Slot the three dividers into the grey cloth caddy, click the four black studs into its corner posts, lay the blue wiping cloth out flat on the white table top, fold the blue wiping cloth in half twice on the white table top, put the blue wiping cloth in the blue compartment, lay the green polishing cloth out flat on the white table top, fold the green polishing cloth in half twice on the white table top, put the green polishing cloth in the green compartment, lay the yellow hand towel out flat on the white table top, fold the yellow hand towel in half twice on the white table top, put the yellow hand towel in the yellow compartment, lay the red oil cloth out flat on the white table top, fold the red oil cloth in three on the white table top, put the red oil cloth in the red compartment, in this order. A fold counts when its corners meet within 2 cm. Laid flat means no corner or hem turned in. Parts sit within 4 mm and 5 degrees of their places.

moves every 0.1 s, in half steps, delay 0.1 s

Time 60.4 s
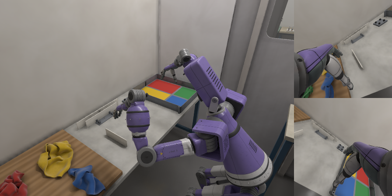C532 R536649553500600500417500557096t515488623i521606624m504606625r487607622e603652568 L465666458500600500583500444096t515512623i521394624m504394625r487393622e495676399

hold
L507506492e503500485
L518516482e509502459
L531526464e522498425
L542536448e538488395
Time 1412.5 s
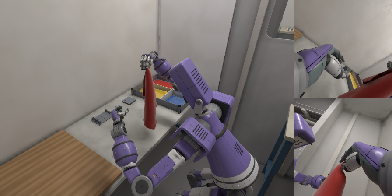C532 R496611514482549415479413455000t515543623i521554625m504550625r487548621e557659551 L460664482548507588588500452035t515478625i521428626m504428625r488427622e491694369

hold
hold
hold
hold
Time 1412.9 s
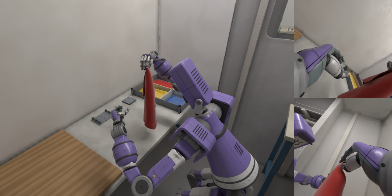C532 R496611514482549415479413455000t515543623i521554625m504550625r487548621e557659551 L460664482548507588588500452035t515478625i521428626m504428625r488427622e491694369

hold
hold
hold
hold
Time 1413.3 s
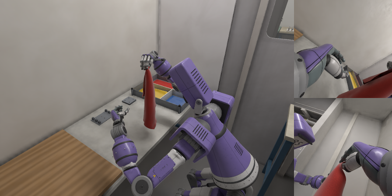C532 R496611514482549415479413455000t515543623i521554625m504550625r487548621e557659551 L460664482548507588588500452035t515478625i521428626m504428625r488427622e491694369

hold
hold
hold
hold
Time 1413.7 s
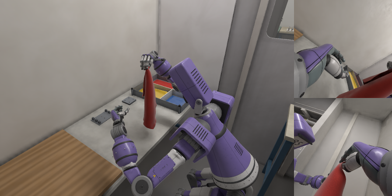C532 R496611514482549415479413455000t515543623i521554625m504550625r487548621e557659551 L460664482548507588588500452035t515478625i521428626m504428625r488427622e491694369

hold
hold
hold
hold
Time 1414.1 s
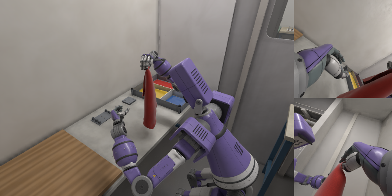C532 R496611514482549415479413455000t515543623i521554625m504550625r487548621e557659551 L460664482548507588588500452035t515478625i521428626m504428625r488427622e491694369

hold
hold
hold
hold
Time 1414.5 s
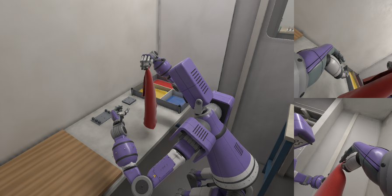C532 R496611514482549415479413455000t515543623i521554625m504550625r487548621e557659551 L460664482548507588588500452035t515478625i521428626m504428625r488427622e491694369

hold
hold
hold
hold
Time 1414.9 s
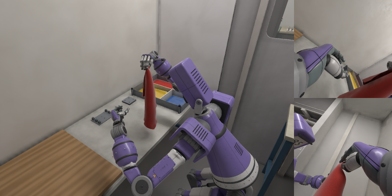C532 R496611514482549415479413455000t515543623i521554625m504550625r487548621e557659551 L460664482548507588588500452035t515478625i521428626m504428625r488427622e491694369

hold
hold
hold
hold
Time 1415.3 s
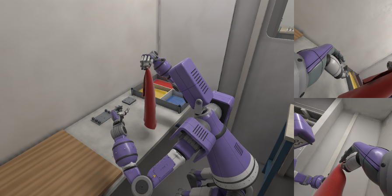C532 R496611514482549415479413455000t515543623i521554625m504550625r487548621e557659551 L460664482548507588588500452035t515478625i521428626m504428625r488427622e491694369

hold
hold
hold
L504504507502502500500
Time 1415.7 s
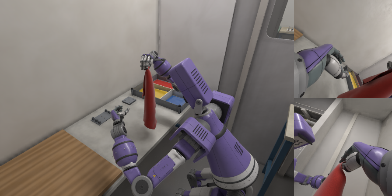C532 R496611514482549415479413455000t515543623i521554625m504550625r487548621e557659551 L460664482548507588588500452035t515478625i521428626m504428625r488427622e491694369

L505510515504504499500
L506516527503506497500
L508518535505508497500
L511520539505510497500
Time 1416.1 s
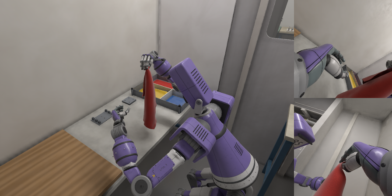C532 R496611514482549415479413455000t515543623i521554625m504550625r487548621e557659551 L461666485550505586586500450035t515478625i521428626m504428625r488427622e490697372

L511522539505510497500
L510520537505510497500
L510518535505510497500
L508514529503508497500
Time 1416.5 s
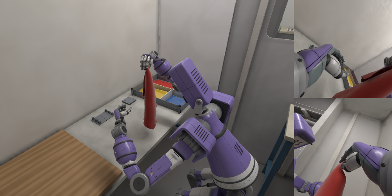C532 R496611514482549415479413455000t515543623i521554625m504550625r487548621e557659551 L464670494557500582582500443035t515478625i521428626m504428625r488427622e489705382

L507510521503504497500
L505506511
hold
hold
